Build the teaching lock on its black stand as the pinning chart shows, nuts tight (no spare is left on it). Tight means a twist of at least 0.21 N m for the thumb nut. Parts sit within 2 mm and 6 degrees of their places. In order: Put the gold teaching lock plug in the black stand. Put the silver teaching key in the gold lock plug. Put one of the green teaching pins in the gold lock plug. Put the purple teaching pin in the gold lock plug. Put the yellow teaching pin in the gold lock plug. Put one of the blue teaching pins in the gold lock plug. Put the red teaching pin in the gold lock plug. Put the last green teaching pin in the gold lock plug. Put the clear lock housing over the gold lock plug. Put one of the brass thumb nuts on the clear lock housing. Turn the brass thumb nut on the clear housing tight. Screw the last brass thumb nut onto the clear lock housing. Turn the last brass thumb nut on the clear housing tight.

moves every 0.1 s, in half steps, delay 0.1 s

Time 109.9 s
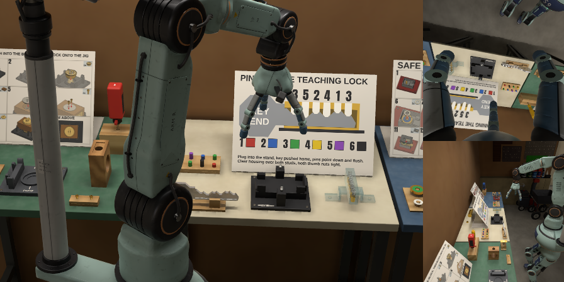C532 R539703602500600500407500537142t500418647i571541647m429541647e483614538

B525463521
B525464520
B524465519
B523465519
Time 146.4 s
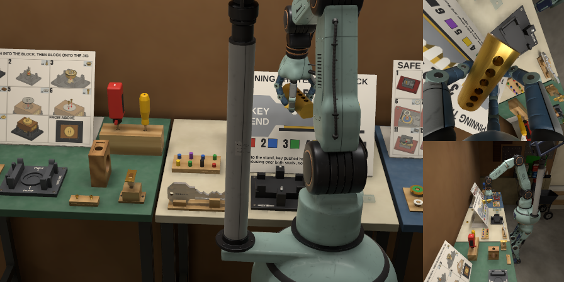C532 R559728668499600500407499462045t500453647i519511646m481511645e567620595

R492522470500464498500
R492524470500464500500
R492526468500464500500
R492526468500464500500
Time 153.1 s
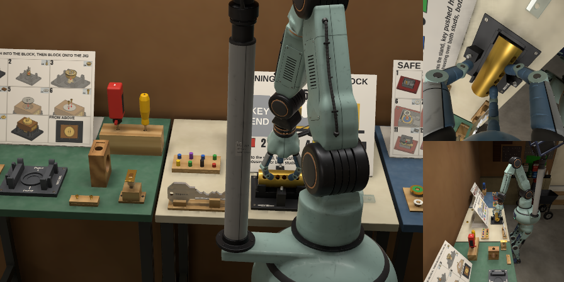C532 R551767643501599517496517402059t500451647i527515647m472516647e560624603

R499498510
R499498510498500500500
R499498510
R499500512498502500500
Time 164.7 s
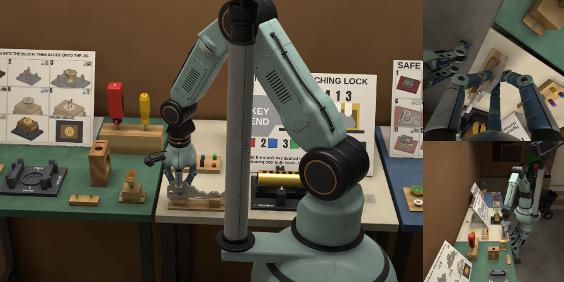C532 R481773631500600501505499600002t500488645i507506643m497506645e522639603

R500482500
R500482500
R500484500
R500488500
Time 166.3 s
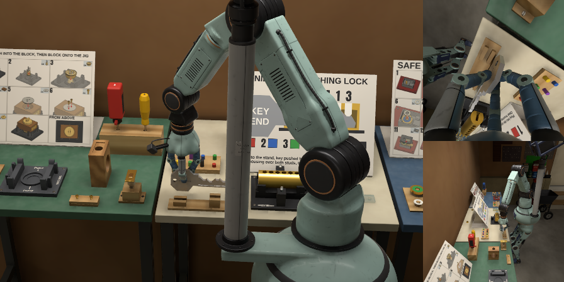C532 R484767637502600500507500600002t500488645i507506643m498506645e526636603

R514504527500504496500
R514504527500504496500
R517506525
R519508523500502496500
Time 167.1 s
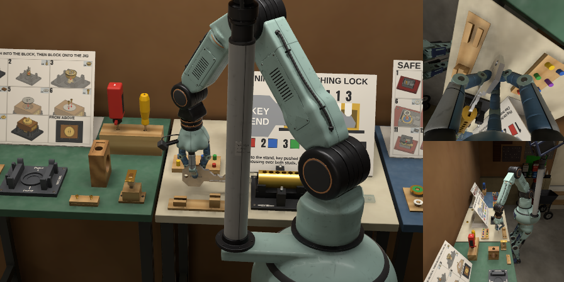C532 R492771647506600499510500600002t500488645i507506643m498506644e527640610

R512508505
R508506504
R504504502
hold
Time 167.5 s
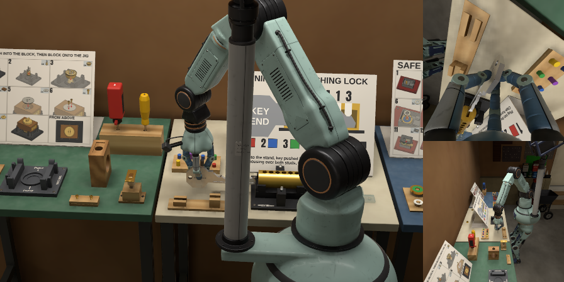C532 R494773648507600500510499600002t500488645i507506643m498506644e528641611

hold
hold
R502498500498502498500
hold
R504500500
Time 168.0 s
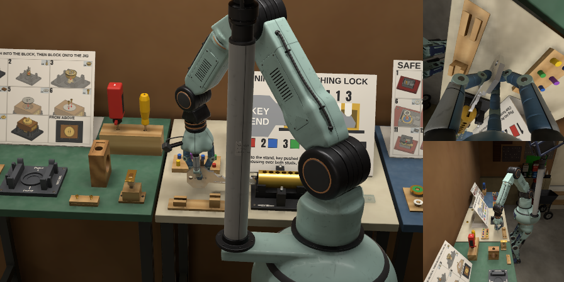C532 R495773648507600499511500599002t500488645i507506643m498506644e528641611

R506500500
hold
hold
hold
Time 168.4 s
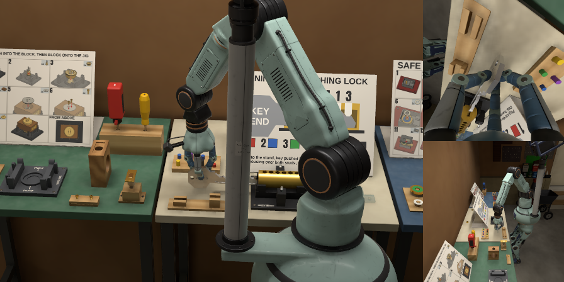C532 R495773648507600499511500599002t500488645i507506643m498506644e528641611

R500500500500502498500
hold
R500498500500500498500
hold
R502500502
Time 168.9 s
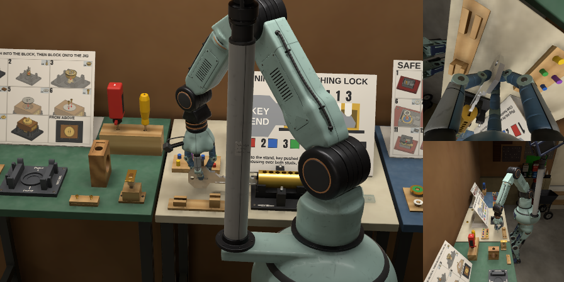C532 R495773648508600499511500599002t500488645i507506643m498506644e528641612

R504500502
R504498500
R506498498
R506500500
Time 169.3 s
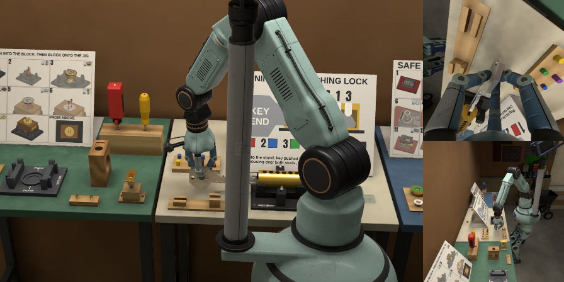C532 R496773648508600499511500599002t500488645i507506643m498506644e528641612

R506500500
R506498500
R506498500
R508498500
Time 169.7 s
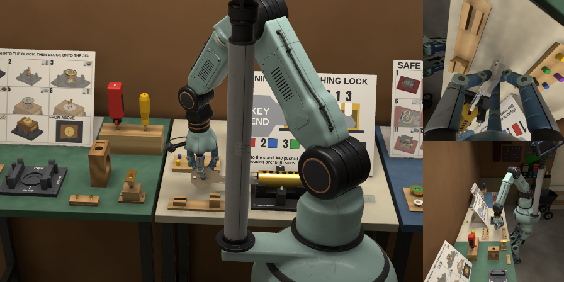C532 R497773648508600499511500599002t500488645i507506643m498506644e529640612

R508500500
R508500500
R506500500
hold
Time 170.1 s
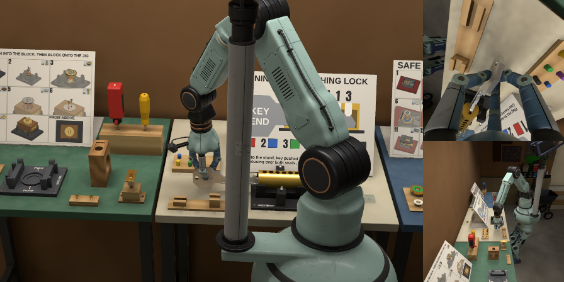C532 R499773648508600499511500599002t500488645i507506643m498506644e529640612

R502498500
hold
hold
R504500500
R508500500
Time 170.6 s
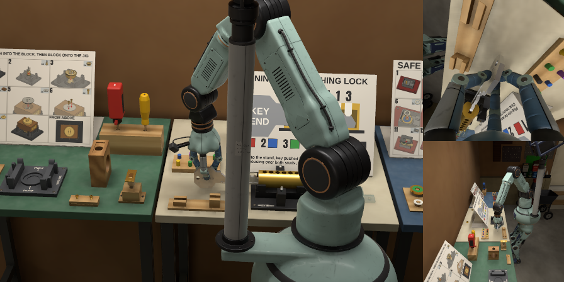C532 R500773648508600499511500599002t500488645i507506643m498506644e530640612

R512498499
R516498499
R522500499
R524500499
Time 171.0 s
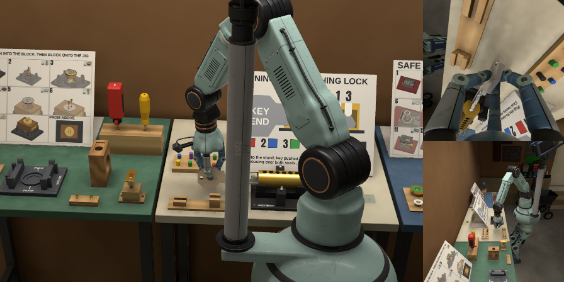C532 R503773648508600499511500599002t500488645i507506643m498506644e531639612

R526500497
R526498499
R528498498
R528498498
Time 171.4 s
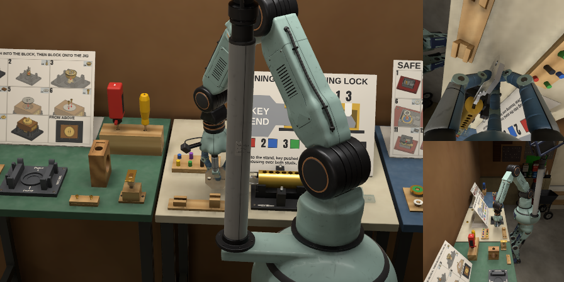C532 R508773647508600499511500599002t500488645i507506643m498506644e534638612

R528500498
R528500498
R526498499
R528498498
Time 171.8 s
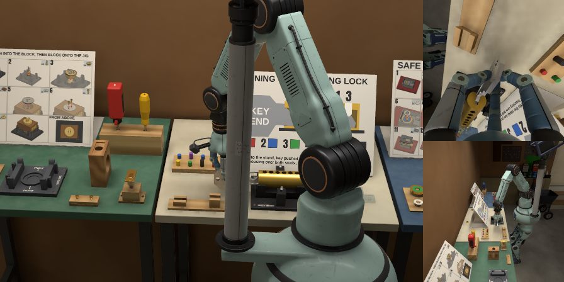C532 R514773647508600499511500599002t500488645i507506643m498506644e537636612

R526500499
R524500501
R524500501
R522498499
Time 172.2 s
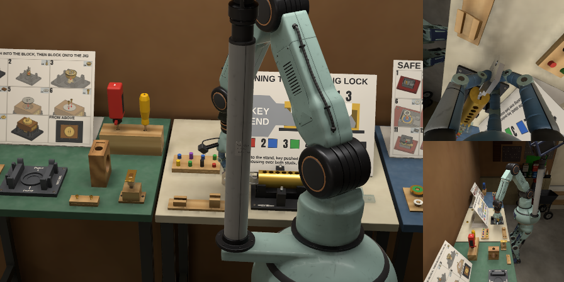C532 R520773647508600499511500599002t500488645i507506643m498506644e540635612

R520498499
R516500499
R512500499
R510500499
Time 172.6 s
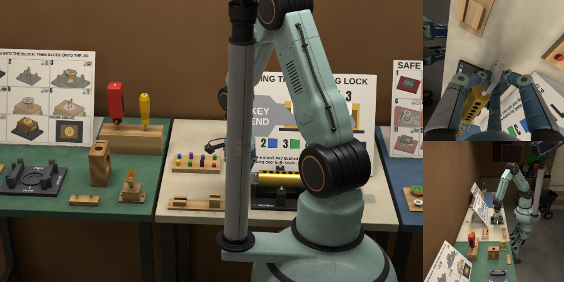C532 R524773646508600499511500599002t500488645i507506643m498506644e542634612

R510500499
R508500500
R506500500
R506500500
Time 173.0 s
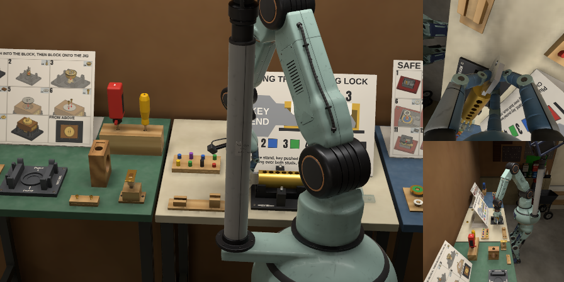C532 R526773646508600499511500599002t500488645i507506643m498506644e543634612

R506500500
R506500500
hold
R504500500
hold
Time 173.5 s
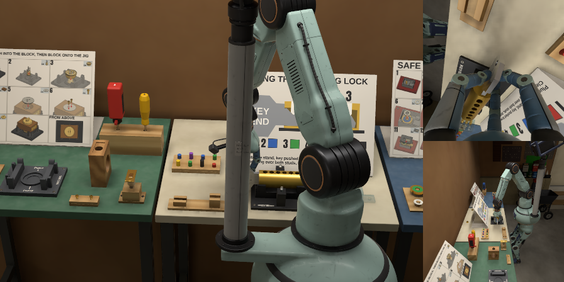C532 R527773646508600499511500599002t500488645i507506643m498506644e544634612

hold
R502500498
R498500498
R496500500
R494500500
R494500500
R494500500
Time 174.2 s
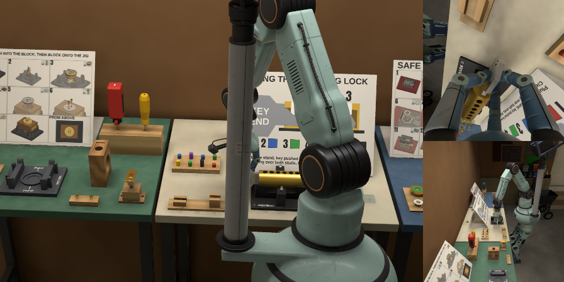C532 R526773646509600499511500599002t500488645i507506643m498506644e543634612

hold
hold
hold
R502500500
R506500500
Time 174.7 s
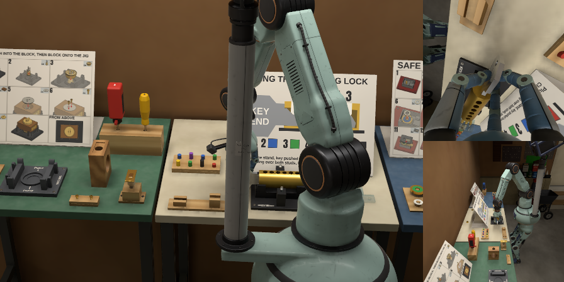C532 R525773646509600499511500599002t500488645i507506643m498506644e543634612

R508500500
R508500500
R506500500
R506500500
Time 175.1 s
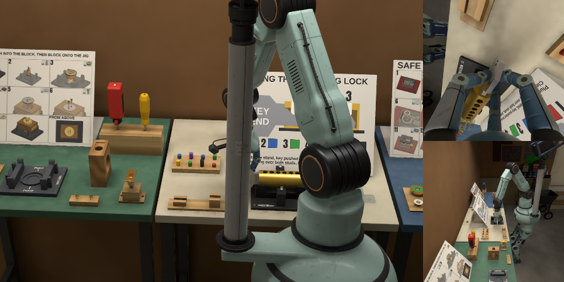C532 R527773646508600499511500599002t500488645i507506643m498506644e544634612

R508500500
R510500497
hold
hold
hold
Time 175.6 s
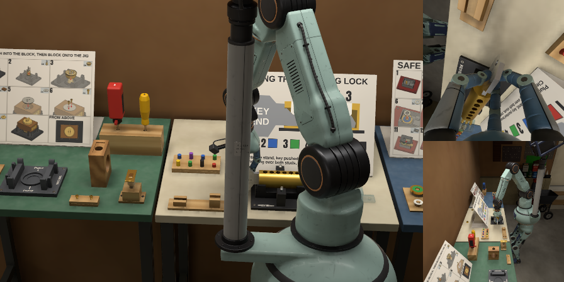C532 R527773646508600499511500599002t500488645i508505643m498506644e544634612

R510500499
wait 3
R506500498
R504500498
R502500500
R500500498
hold
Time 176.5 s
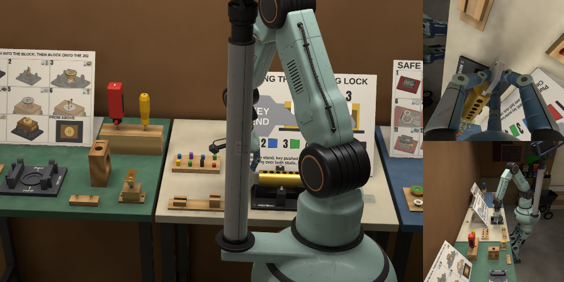C532 R527773646508600499511500599002t500488645i508506643m498506644e544634612

R502500500
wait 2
Rt500523485i476485480m525482475
Rt500508496i491494495m510493494
Rt500499500i501500500m499500500
Rt500497500i502502500m498501500
Rt500496500i504502500m496502500
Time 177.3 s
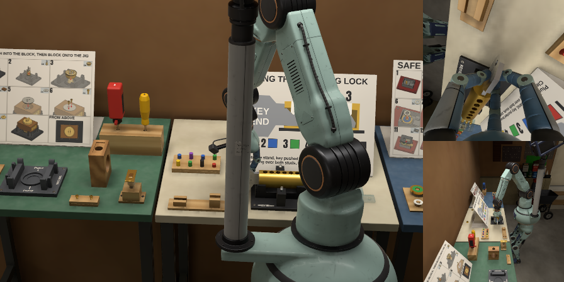C532 R527773646509600499511500599005t500487646i509506644m497506645e544634612

Rt500491500i506503501m488505500
Rt500491501i507503503m484505501
Rt500496500i506503502m487503501
Rt500500501i504502502m493501501
